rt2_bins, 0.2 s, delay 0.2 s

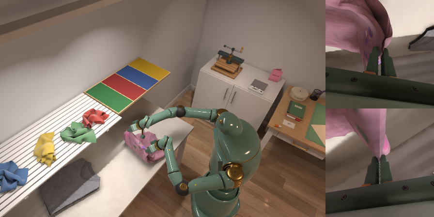R 784 -152 966, 63 -23 -74, 63 71 32, 5. L 634 19 967, 57 -20 -80, 66 69 29, 7. Base. Camera 599 943 2302, -3 -71 -70, -100 -4 8

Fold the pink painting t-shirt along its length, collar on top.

0 133 132 122 131 126 128 247 134 133 121 130 126 128 240 128 128 128
